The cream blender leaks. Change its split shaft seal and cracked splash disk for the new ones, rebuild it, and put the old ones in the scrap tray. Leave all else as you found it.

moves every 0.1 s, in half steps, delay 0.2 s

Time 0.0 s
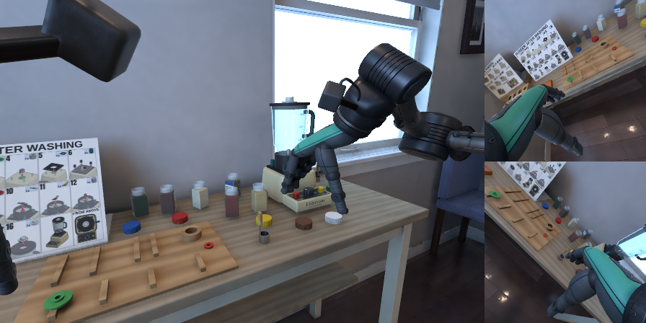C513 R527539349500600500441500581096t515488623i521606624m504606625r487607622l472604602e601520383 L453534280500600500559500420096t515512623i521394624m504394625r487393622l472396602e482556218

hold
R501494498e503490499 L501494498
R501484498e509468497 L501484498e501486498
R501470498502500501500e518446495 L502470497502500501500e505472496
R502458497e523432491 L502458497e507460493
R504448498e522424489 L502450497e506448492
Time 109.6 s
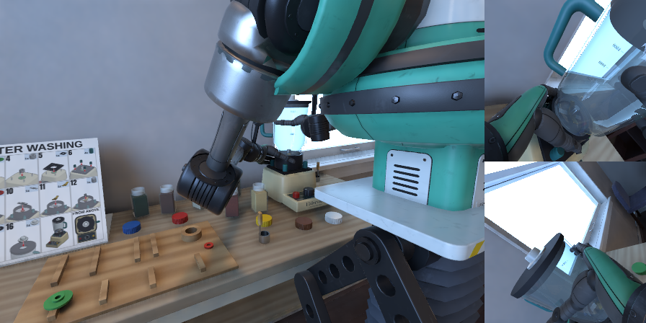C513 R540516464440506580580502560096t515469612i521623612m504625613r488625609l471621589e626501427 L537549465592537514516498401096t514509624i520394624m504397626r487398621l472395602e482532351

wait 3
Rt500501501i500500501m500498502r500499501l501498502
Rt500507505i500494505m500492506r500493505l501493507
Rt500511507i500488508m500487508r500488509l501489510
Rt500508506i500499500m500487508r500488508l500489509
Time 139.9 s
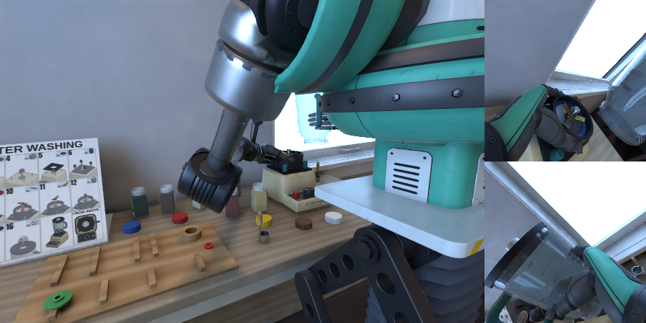C513 R567513460401511492492501600096t515483621i520614619m503613621r487611619l471604602e677475394 L537548466592537514516499401096t515510624i520397625m504399626r487401622l472397603e482532351

R580502475499514502500
R577506476499514502500
R576510475499514502500t498535504l500498501
R572524477502514501500 Ll499501501
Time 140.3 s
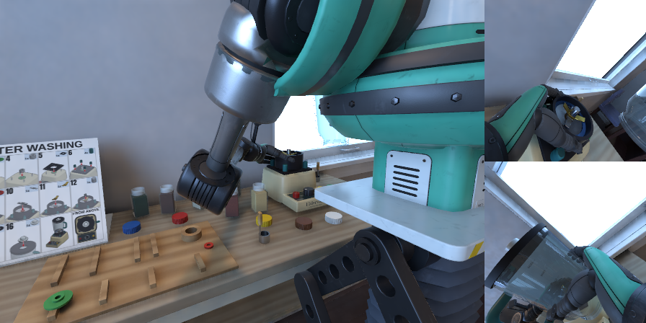C513 R583514456401511502502501600096t515483621i520614620m503613622r487611619l472603602e682468380 L537548466592537514516499401096t515510623i520397625m504399626r487401622l472399604e482532352

R567536480502512501500
R556554485499508502500
R545564487499506502500t499534504i501476506m502486502l500496502 Ll500499500
R533572487500506500500
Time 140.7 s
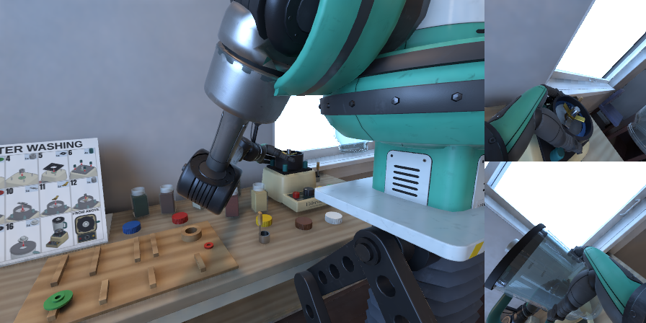C513 R597521452401510511511501599096t514483621i520614620m503613622r487612619l471604602e683465375 L537548466592537514516499401096t515510623i520397625m504399626r487401622l471398604e482532352

R528572488500506500500
R527572489
R527572492500504500500
R527570492500506500500
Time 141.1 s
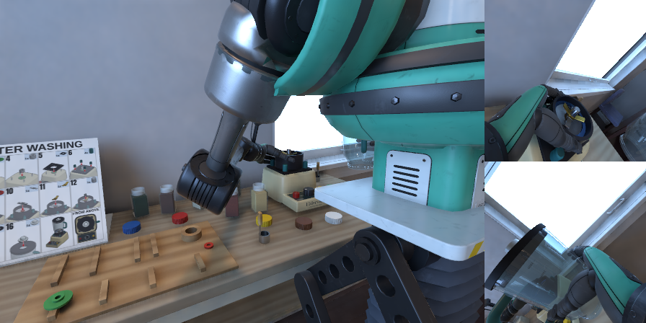C513 R603536450402510515515501599096t514483621i520613620m503613622r487612619l472604602e682469381 L537548466592537514516499401096t515510623i520397625m504399626r487401622l472398603e482532352

R526568491500506500500
R521560490499504502500t499533504r501492503l499495503
R518550491500504500500
R512532494
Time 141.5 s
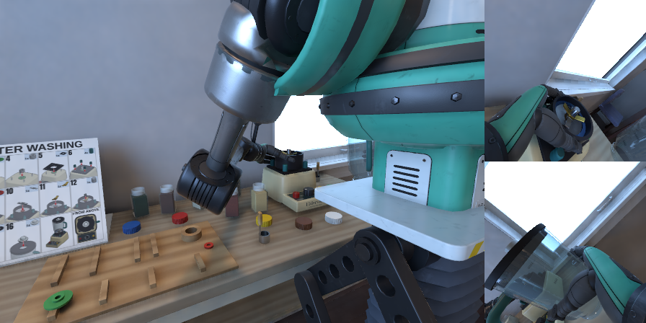C513 R609551449402510518518501598096t514483621i520613620m503613622r487612619l471604602e679476389 L537548466592537514516499401096t515510623i520397625m504399626r487401622l472398603e482532352

R508518496r501490503l500494503
R501506498
hold
hold
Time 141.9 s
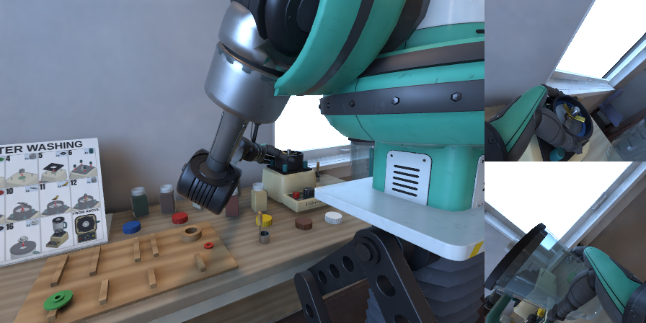C513 R610556449402510519519500598096t514482621i520613620m503613622r487611619l471603603e678479391 L537548466592537514516499401096t515510623i520397625m504399626r487401622l472398603e482532352

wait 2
R501500498501500503500
R500504500501500506500
R500510500502500508500
R499514502500500510500
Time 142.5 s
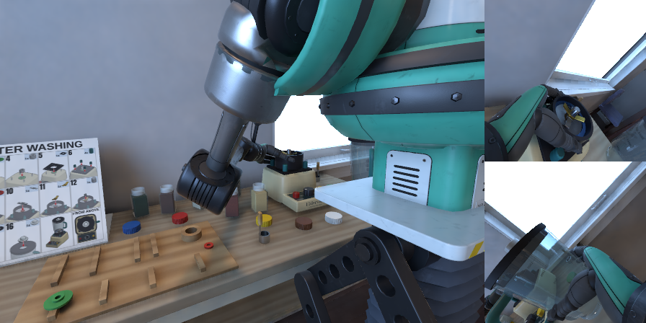C513 R610556449402509519519500598096t514482621i520613620m503612622r487611619l471603603e677480392 L537548466592537514516499401096t515510623i520397625m504399626r487401622l472398603e482532352

R500512500500502510500 Lt501454501i500523503r501510502l499501501
R500508500
R501502498501500503500
Lr501509501l499499500
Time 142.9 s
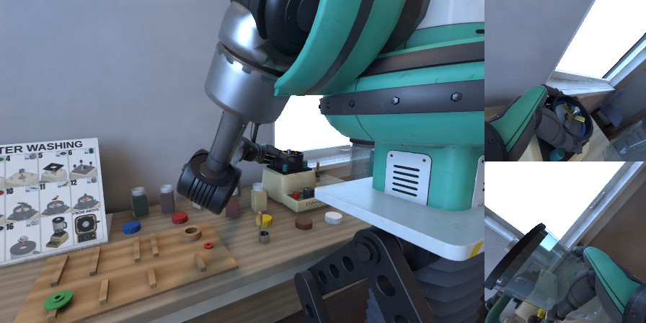C513 R610559449402503520520501598096t514482621i520613620m503612622r487611619l471603603e675484395 L537548466592537514516499401096t514510623i520398625m504399626r487400623l472398604e482532352

R499498497
hold
Lt502454501l500501501
hold
R501500498e494500508
R501502498 Ll499498499
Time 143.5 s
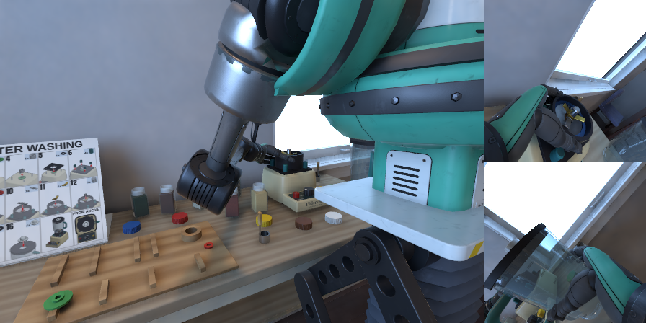C513 R610559449402503519519501598096t514482621i520613620m503612622r487611619l471603603e675484395 L537548466592537514516499401096t514510623i520398625m504398626r487400623l472398603e482532352

R500502500
R499506497 Ll501500500
R500504500
R500504500 Ll501502501
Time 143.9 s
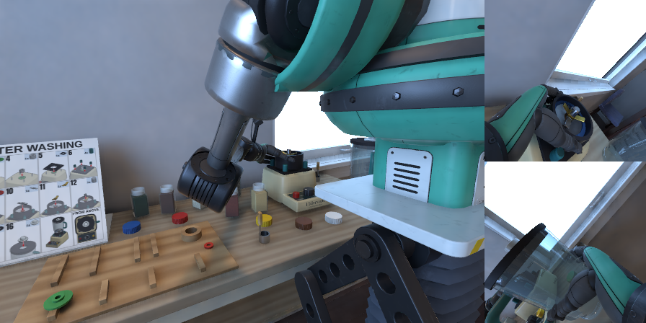C513 R610560449402503519519501598096t514482621i520613620m503612622r487611619l471603603e674485397 L537548466592537514516499401096t514510623i520398625m504398626r487400622l471396602e482531351

R500504500
R499504497
R499504497 Lm501517500l499499500
R499504497t500532504m501487502r501490503l500494503
